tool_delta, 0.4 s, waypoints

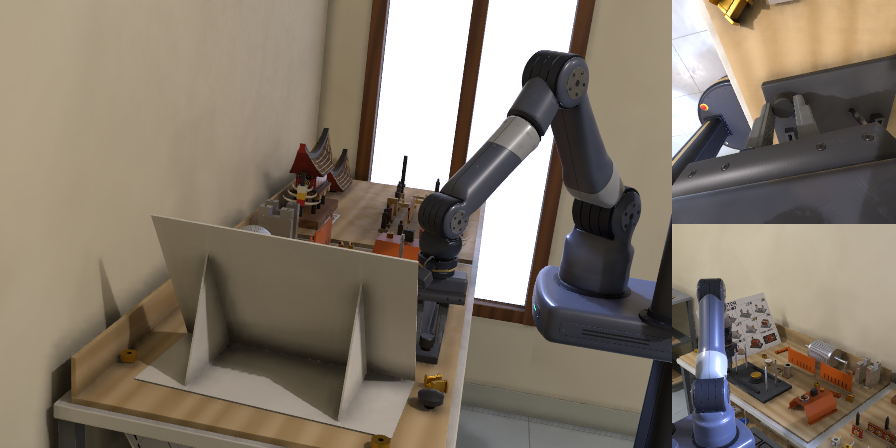R 219 576 1295, 0 100 0, -99 0 12, 27. Base. Camera 634, 3 28 96, 100 -9 0

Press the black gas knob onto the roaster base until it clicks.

R499501499500500500515 B500500500
